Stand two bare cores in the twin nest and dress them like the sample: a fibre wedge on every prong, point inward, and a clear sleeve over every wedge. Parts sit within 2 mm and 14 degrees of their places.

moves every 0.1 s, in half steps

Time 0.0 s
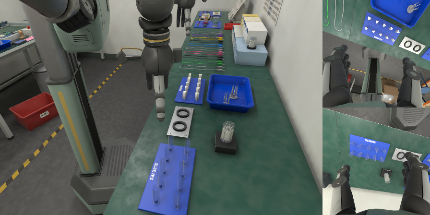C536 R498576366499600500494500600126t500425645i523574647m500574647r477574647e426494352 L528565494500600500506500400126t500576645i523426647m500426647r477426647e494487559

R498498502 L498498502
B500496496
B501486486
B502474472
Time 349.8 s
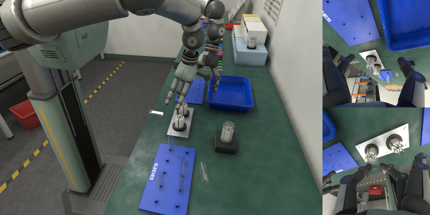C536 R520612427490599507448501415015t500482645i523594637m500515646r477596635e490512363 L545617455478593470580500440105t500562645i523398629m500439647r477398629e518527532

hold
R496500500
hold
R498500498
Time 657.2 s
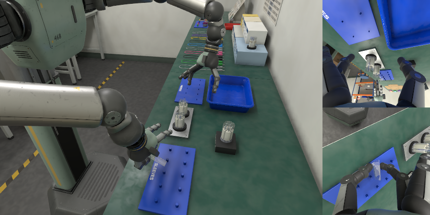C536 R489628362515587547553453571015t500482645i523598633m500515647r477595635e411536307 L544617453478593470580500440105t500562645i523398629m500439647r477398629e499529514

R502490500514512511500
R502490500514512511500
R502492500514510511500
R500492498514510511500
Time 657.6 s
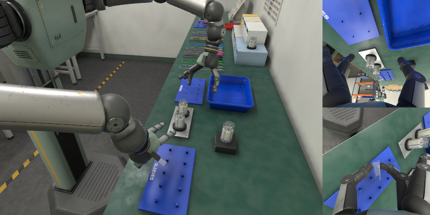C536 R490627362512583555563451560015t500482645i523598633m500515647r477595635e411537307 L544617453478593470580500440105t500562645i523398629m500439647r477398629e499529514

R502490498514512511500
R502490498514512511500
R504492498514512511500
R506492500514512511500
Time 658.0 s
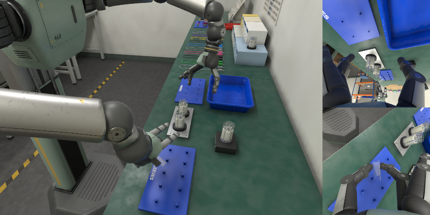C536 R490625361510577563572451548015t500482645i523598633m500515647r477595635e412538308 L544617453478593470580500440105t500562645i523398629m500439647r477398629e499529514

R506492500516510511500
R504492498516510511500
R504492496514512509500
R504492496514512509500
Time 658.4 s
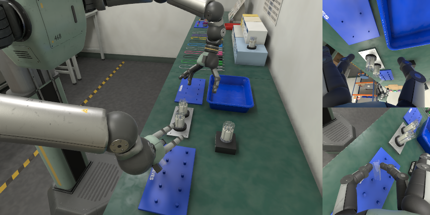C536 R492624361510570571580452536015t500483645i523598633m500515647r477595635e413540308 L544617453478593470580500440105t500562645i523398629m500439647r477398629e499529514

R502494496514512511500
R502494496514510511500
R504494496514510511500
R504494496514512511500
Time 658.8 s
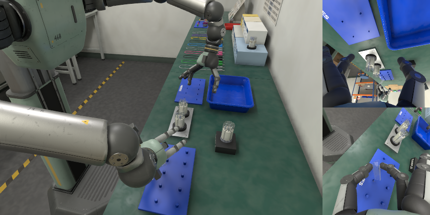C536 R493623359510562577587457524015t500483645i523598633m500515647r477595635e413542309 L544617453478593470580500440105t500562645i523398629m500439647r477398629e499529514

R504494496514512511500
R504496496514512511500e512508508
R504494496514512511500
R504494496514510511500
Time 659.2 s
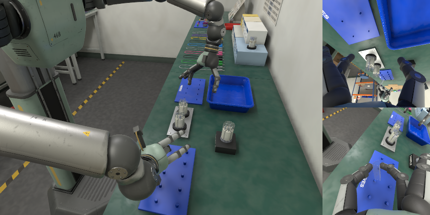C536 R494622358512555583592463511015t500483645i523598633m500515647r477595635e414544309 L544617453478593470580500440105t500562645i523398629m500439647r477398629e499528513

R504496496514510511500
R506496494514512509500
R504496494514512509500
R502496494514512511500
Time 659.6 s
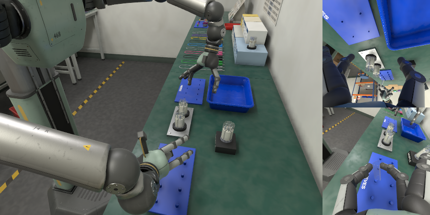C536 R495621356515546587595470500015t500483645i523598633m500515647r477595635e414547310 L544618453478593470580500440105t500562645i523398629m500439647r477398629e499528513

R502498494516512511500
R504500496516512511500
R504500496514512511500
R504498496514512511500
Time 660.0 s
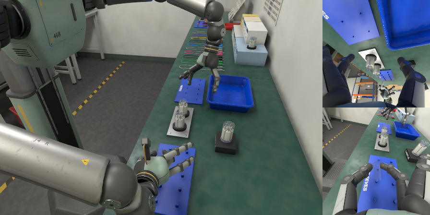C536 R497621355519537591597480488015t500483645i523598633m500515647r477595635e414551311 L544617453478593470580500440105t500562645i523398629m500439647r477398629e499528513

R502498496514510509500
R502502494514510509500
R502502492514512511500
R502504490514512511500
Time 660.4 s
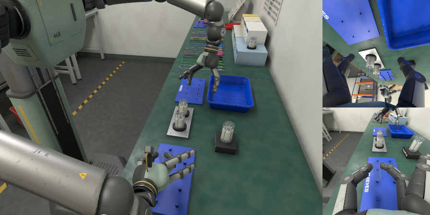C536 R498622353524529593597490478015t500483645i523598633m500515647r477595635e413555312 L544617453478593470580500440105t500562645i523398629m500439647r477398629e499528513

R502502492516512511500
R502502494514512511500
R500502496510510510500
R500500498508506506500
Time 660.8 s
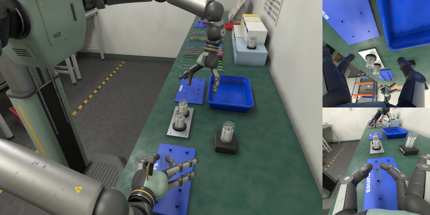C536 R498623351529522593595501470015t500483645i523598633m500515647r477595635e412560313 L544617453478593470580500440105t500562645i523398629m500439647r477398629e499528513

hold
hold
hold
R498498504
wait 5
R498496504
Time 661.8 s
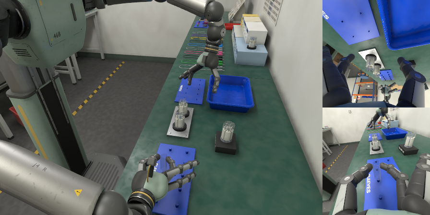C536 R498623351530520593595502469015t500483645i523598633m500515647r477595635e412560313 L544617453478593470580500440105t500562645i523398629m500439647r477398629e499528513

hold
R498498504
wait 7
R496500502
R496504502498500500500
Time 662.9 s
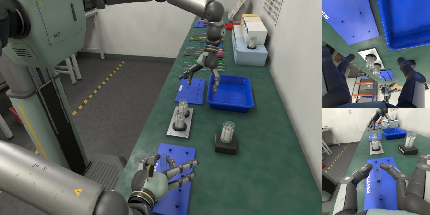C536 R498623351530520593595502469015t500483645i523598633m500515647r477595635e412560313 L544617453478593470580500440105t500562645i523398629m500439647r477398629e499528513

R496504504498500498500
R496504504498500498500
R496506502
R496506502
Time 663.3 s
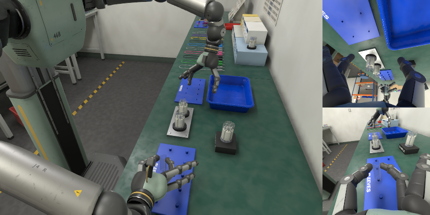C536 R498624351530521593595501469015t500483645i523598633m500515647r477595635e412561313 L544617453478593470580500440105t500562645i523398629m500439647r477398629e499528513

R498506504
R498506504
R496506504
R496504502
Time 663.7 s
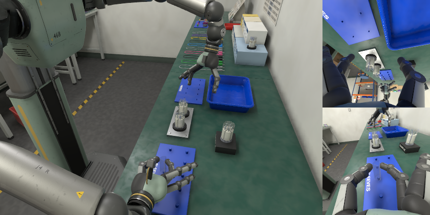C536 R498626351530521593595501469015t500483645i523598633m500515647r477595635e412562314 L544617453478593470580500440105t500562645i523398629m500439647r477398629e499528513

R498502502
hold
hold
hold
hold
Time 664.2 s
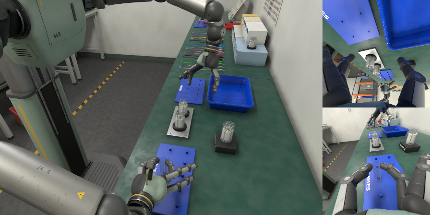C536 R498627351530521593595501469015t500483645i523598633m500515647r477595635e413562314 L544617453478593470580500440105t500562645i523398629m500439647r477398629e499528513

R498498502
R498500502
R498502502
R498502502
hold
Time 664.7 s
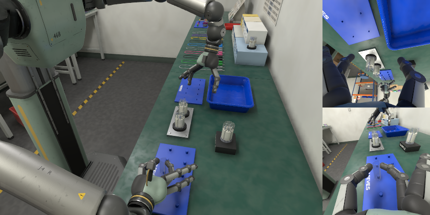C536 R498628351530521593595501469015t500483645i523598633m500515647r477595635e413562314 L544617453478593470580500440105t500562645i523398629m500439647r477398629e499528513

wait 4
Rt500501500m500497499
Rt500499500m500499500
Rm500501500
Rt500499500
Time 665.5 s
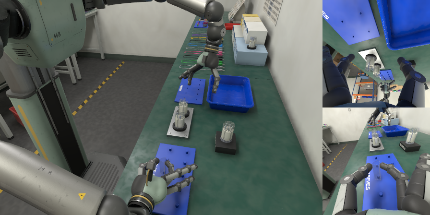C536 R498628351530521593595501469017t500481645i523598633m500516647r477595635e413562314 L544617453478593470580500440105t500562645i523398629m500439647r477398629e499528513

Rt500499500m500502500
Rt500499500
Rt500495500m500505500
Rt500494500i500502498m500507500r500504497
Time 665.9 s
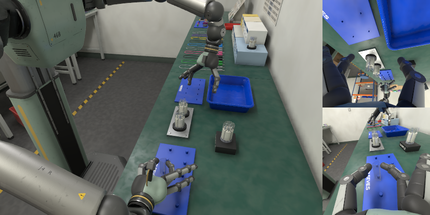C536 R498628351530521593595501469019t500481645i523598633m500518647r477595635e413562314 L544617453478593470580500440105t500562645i523398629m500439647r477398629e499528513

Rt500495500i500503497r500506496
Ri500504497m500503499
Rr500504497
hold
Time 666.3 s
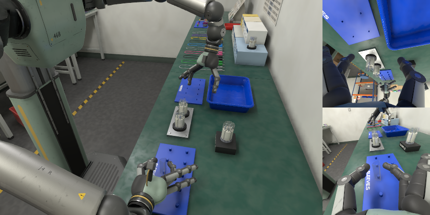C536 R498628351530521593595501469030t500475645i523600631m500523647r477601630e413562314 L544617453478593470580500440105t500562645i523398629m500439647r477398629e499528513

Ri500502498
hold
hold
R498494502
R500490502
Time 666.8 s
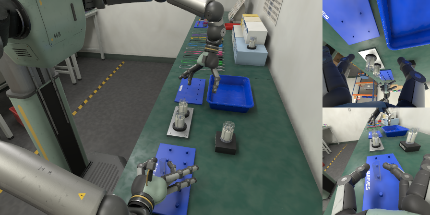C536 R498627351530521593595501469030t500475645i523602629m500523646r477602630e413562314 L544617453478593470580500440105t500562645i523398629m500439647r477398629e499528513

R498484502
R498478504
R498474502
R498472504498498498500
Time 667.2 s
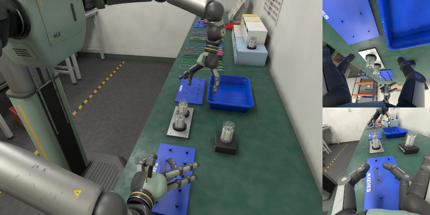C536 R498624351530521593595501469030t500475645i523602629m500523646r477602630e411561313 L544617453478593470580500440105t500562645i523398629m500439647r477398629e499528513

R500478504494490492500
R500484504490482486500
R502488504485476485500
R502488504483474483500
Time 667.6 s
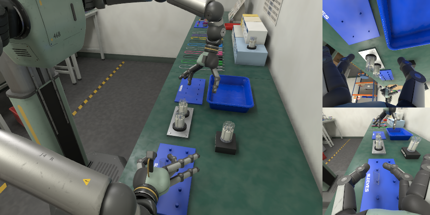C536 R498620351524524594597493478030t500475645i523602629m500523646r477602630e418554313 L544617453478593470580500440105t500562645i523398629m500439647r477398629e499528513

R502488504483474483500
R500488504485476483500
R500490506485476483500
R498494504483474483500
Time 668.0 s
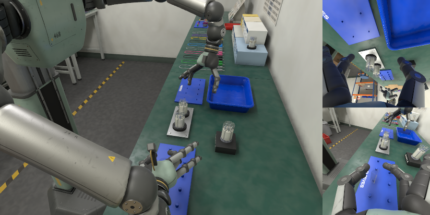C536 R499618352508534594597477500030t500475645i523602629m500523646r477602630e427546316 L544617453478593470580500440105t500562645i523398629m500439647r477398629e499528514

R500496504483474483500
R500494504485476485500
R500496504485476485500
R500494504483474483500
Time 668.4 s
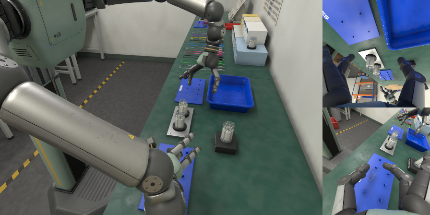C536 R499618352497543590593467519030t500475645i523602629m500523646r477602630e435538320 L544617453478593470580500440105t500562645i523398629m500439647r477398629e499528514

R500494504483474483500
R500496504485474483500
R500496504485476483500
R500496506485476483500
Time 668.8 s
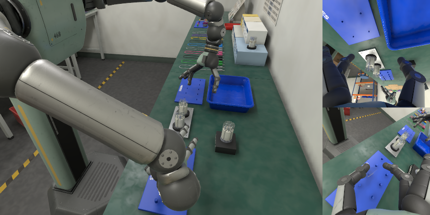C536 R499618352486555582580458543030t500475645i523602629m500523646r477602630e440531324 L544617453478593470580500440105t500562645i523398629m500439647r477398629e499528514

R500496506483476485500
R500496504483476485500
R498494504485476483500
R498496504485474483500
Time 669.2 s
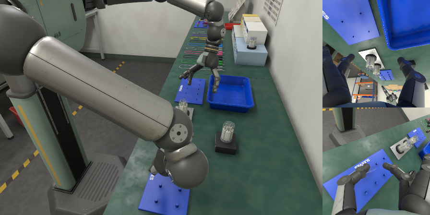C536 R500617352479566572565454561030t500475645i523602629m500523646r477602630e443523327 L544617453478593470580500440105t500562645i523398629m500439647r477398629e499528514

R498494502483474483500
R498494502483476483500
R498496504485476483500
R498500506485474483500
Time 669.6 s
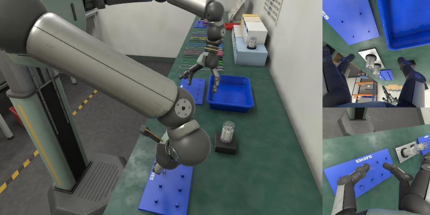C536 R500617353477577559546455577030t500475645i523602629m500523646r477602630e445516330 L544617453478593470580500440105t500562645i523398629m500439647r477398629e499528514

R500500506485474483500
R500498504485476485500e508490512
R498498504483476483500
R498500506483476483500e500490504
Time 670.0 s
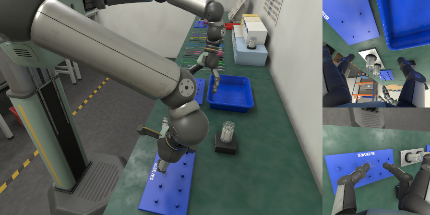C536 R500617353477586546524459588030t500475645i523602629m500523646r477602630e445512332 L544618453478593470580500440105t500562645i523398629m500439647r477398629e499528514

R498498504485476483500
R496498504485476483500e498494500
R498498504483476483500e496496498
R498500506485476485500e498500498
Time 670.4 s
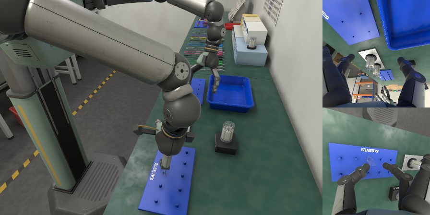C536 R500617354481592533505467594030t500475645i523602629m500523646r477602630e443510330 L544617453478593470580500440105t500562645i523398629m500439647r477398629e499528514

R496498506485474485500e496500496
R496498504485474483500e492500492
R496498504485476483500e492502490
R496498504485478483500e492504490
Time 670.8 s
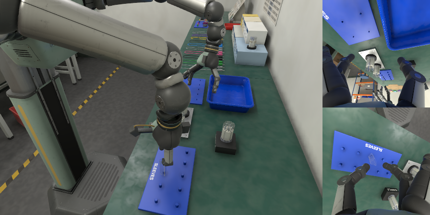C536 R500618354488597520483478596030t500475645i523602629m500523646r477602630e440509328 L544618453478593470580500440105t500562645i523398629m500439647r477398629e499528514

R496500504488482486500
R496500502492486490500e498508496
R498498500496492494500
hold
